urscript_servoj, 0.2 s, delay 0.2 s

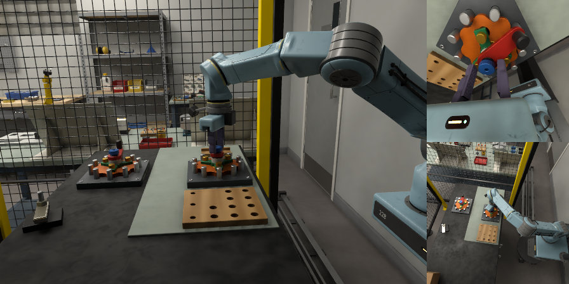R joints -23 57 -72 81 25 96 131, 627 -120 83, 0 0 -100, -48 -88 0, 38. Torso joints 588. Base. Camera 683 694 318, -5 -96 -27, -100 6 -3
servoj([-0.4067, 0.9869, -1.2501, 1.4179, 0.4330, 1.6705, 2.2828])
rq_move(119)
set_torso([0.588])
set_base([0.000, 0.000, 0.0000])

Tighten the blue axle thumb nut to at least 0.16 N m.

servoj([-0.3543, 0.9278, -1.1143, 1.3818, 0.3602, 1.5946, 1.9495])
rq_move(121)
set_base([0.000, 0.000, -0.0001])
